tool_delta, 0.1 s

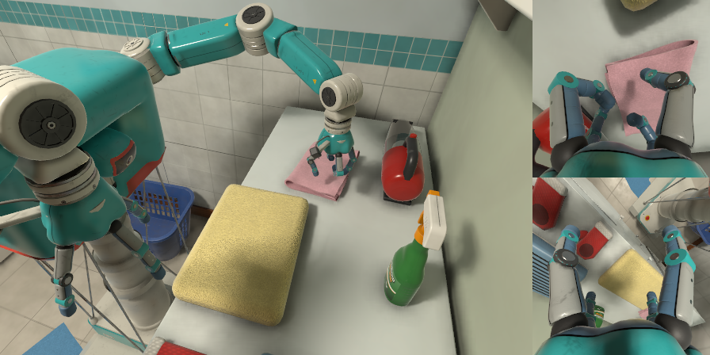R -206 341 232, 0 100 0, 31 0 95, 126, tips 0 -73 123, 72 0 123, 0 72 123, -72 0 123. L 172 491 592, 6 100 -2, -100 6 -6, 59, tips 0 41 122, 19 0 91, 0 -31 126, -20 0 91. Camera 568, 0 66 76, 100 0 0

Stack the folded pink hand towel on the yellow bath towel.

R500500500 L500500500500500500494t500503501i500500501m500510499r500500500
